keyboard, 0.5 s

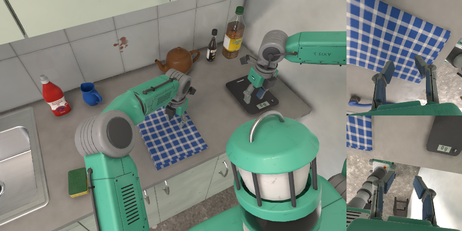R 287 654 578, 0 100 0, 91 0 41, 42. L 9 778 564, -1 100 3, 84 2 -54, 45. Base. Camera 884, 0 80 60, 100 0 0

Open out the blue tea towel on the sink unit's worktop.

R> d9 f1 s17 q1 L> d79 f23 s20 k1 e27
